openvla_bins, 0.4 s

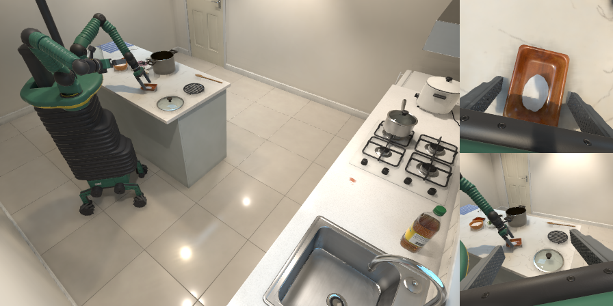R -644 -506 1494, 22 -39 89, 97 -2 -25, 110. L -707 -583 2288, 37 71 60, -9 67 -73, 110. Base. Camera 2054, 0 -74 -68

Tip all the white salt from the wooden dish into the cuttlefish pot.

128 128 128 128 128 128 255 132 135 135 128 128 128 255 128 128 128
